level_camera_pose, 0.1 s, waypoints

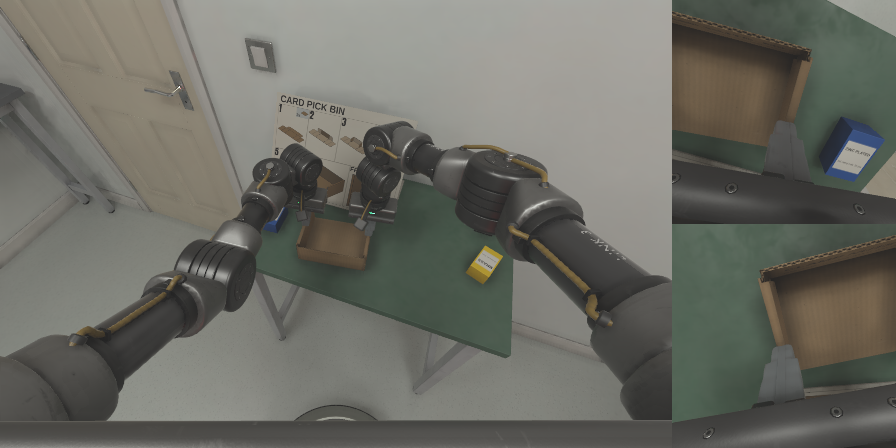R 88 672 485, -1 100 1, -98 -1 20, 0. L -83 673 519, -3 100 2, -98 -3 20, 0. Base. Head 0 53. Camera 1620, 0 80 60, 100 0 0
R522668371499600501402499520000 L479668380497600502402497520000 B500500500 E500500

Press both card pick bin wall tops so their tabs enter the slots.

R522672371500600500402500520000 L479674380498600501402498520001 E503499
